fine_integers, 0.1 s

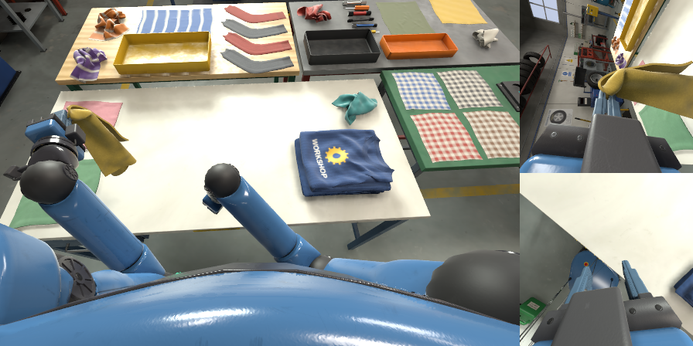R 356 120 997, 17 18 -97, 81 -58 4, 56. L 466 462 1243, 87 44 -24, -22 -11 -97, 4. Base. Head 0 62. Camera 93 1 1666, 47 0 -88, 0 -100 0
35644,12012,99709,-27038,-13954,-3610,5621,46647,46191,124283,-16093,9882,-7749,414,0,0,0,-2,10783

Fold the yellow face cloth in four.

35754,11935,99672,-27020,-13942,-3598,5621,46803,46090,124266,-16105,9868,-7735,46,-984,460,415,-3,10780
